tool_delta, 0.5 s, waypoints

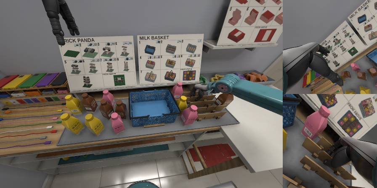R 359 456 439, 0 100 0, -12 0 99, 19, tips 15 30 124, 21 64 125, 4 64 125. L -225 71 337, 0 100 0, 18 0 -98, 96, tips 15 12 123, 21 -106 124, 4 -106 125. Camera 513, 0 69 72, 100 0 0

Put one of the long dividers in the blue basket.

R500500500500500500482t500508500i500489500m500490500
